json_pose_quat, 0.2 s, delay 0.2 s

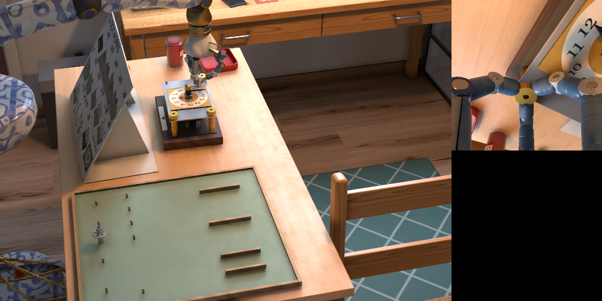R 682 148 86, 0 0 -100, -100 -1 0, 18, tips 0 -17 132, 14 8 132, -16 9 132. Base. Camera 428 -1663 1183, 14 79 -59, 98 -19 -2
{"arm": {"position": [0.682, 0.148, 0.086], "rotation": [0.001, 0.712, -0.702, 0.000], "gripper": 0.018, "thumb": [0.000, -0.017, 0.132], "index": [0.014, 0.008, 0.132], "middle": [-0.016, 0.009, 0.132]}, "base": [0.000, 0.000, 0.000]}

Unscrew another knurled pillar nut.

{"arm": {"position": [0.682, 0.149, 0.085], "rotation": [0.001, 0.651, -0.759, 0.000], "gripper": 0.019, "thumb": [0.000, -0.019, 0.132], "index": [0.016, 0.009, 0.132], "middle": [-0.017, 0.009, 0.133]}}
